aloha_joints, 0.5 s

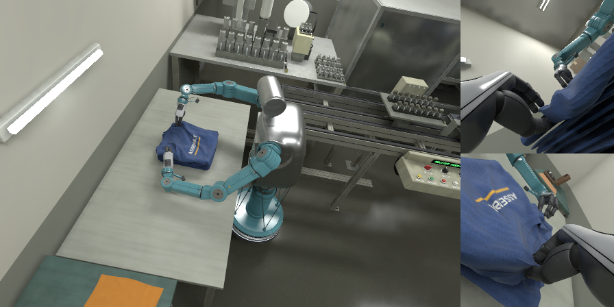R joints 95 24 -80 53 117 -66 -67, 648 -107 110, 10 10 -99, 7 99 11, 0, tips 15 35 126, 21 50 126, 7 52 127. L joints 53 24 -27 53 138 -66 -98, 639 132 91, 31 -84 -45, -16 42 -89, 21, tips 15 -29 124, 21 -66 125, 4 -65 125. Torso joints 221. Base. Camera 267 1103 1219, 1 -69 -73, -98 -15 13
[0.926, 0.414, -0.465, 0.918, 2.402, -1.148, -1.716, 0.22, 0.015, -0.029, 0.124, 0.021, -0.066, 0.125, 0.004, -0.065, 0.125, 1.656, 0.425, -1.399, 0.933, 2.041, -1.154, -1.161, 0.00, 0.015, 0.035, 0.126, 0.021, 0.050, 0.126, 0.007, 0.052, 0.127, 0.221, 0.000, 0.000, 0.000]

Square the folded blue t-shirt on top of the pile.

[0.938, 0.453, -0.517, 1.002, 2.334, -1.075, -1.626, 0.08, 0.015, -0.036, 0.124, 0.021, -0.058, 0.125, 0.004, -0.056, 0.125, 1.656, 0.425, -1.398, 0.932, 2.041, -1.154, -1.162, 0.00, 0.019, 0.069, 0.111, 0.019, 0.029, 0.116, 0.005, 0.039, 0.120, 0.221, 0.000, 0.000, 0.000]
